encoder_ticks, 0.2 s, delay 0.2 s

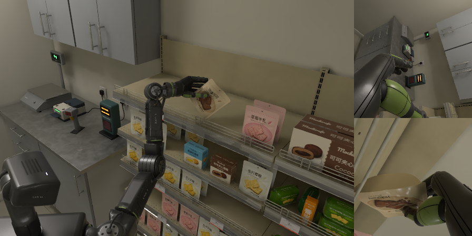R joints 99 25 -16 57 -44 -84 -62, 507 -579 1521, -35 -94 -6, 94 -35 0, 1, tips 20 39 124, 21 55 124, 4 55 125, -12 94 122, -28 95 107. L joints 50 72 37 140 87 -97 146, 298 304 1439, 72 -68 12, -68 -67 28, 96, tips 15 12 123, 21 -106 124, 4 -106 125, -13 -107 122, -28 -104 102. Torso joints 477. Camera -563 -371 1991, 88 -7 -48, -8 -100 1
3170,2331,1864,2701,1542,1092,1348,1,20,39,124,21,55,124,4,55,125,-12,94,122,-28,95,107,2619,2862,2471,3640,3036,949,3704,96,15,12,123,21,-106,124,4,-106,125,-13,-107,122,-28,-104,102,477

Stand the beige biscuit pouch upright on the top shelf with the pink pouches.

3140,2309,1860,2720,1526,1058,1379,0,20,45,123,20,48,121,4,55,125,-13,94,122,-27,95,107,2619,2862,2471,3640,3036,948,3704,96,15,12,123,21,-106,124,4,-106,125,-13,-107,122,-28,-104,102,477
